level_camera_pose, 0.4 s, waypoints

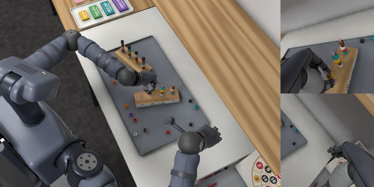R 208 1049 434, 0 100 0, 73 0 68, 96, tips 15 -12 123, 21 106 124, 4 106 125, -13 107 122, -28 104 102. L 46 1214 762, 17 98 -11, -59 2 -81, 6, tips 15 -32 125, 15 -60 126, 7 -44 67, -10 -41 60, -21 -41 54. Camera 1301, 0 85 52, 100 1 0
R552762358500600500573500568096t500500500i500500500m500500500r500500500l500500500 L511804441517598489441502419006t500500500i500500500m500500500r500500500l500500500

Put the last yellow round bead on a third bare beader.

L512812441517598489441502419010t500503500i499497500m500501500l501500500
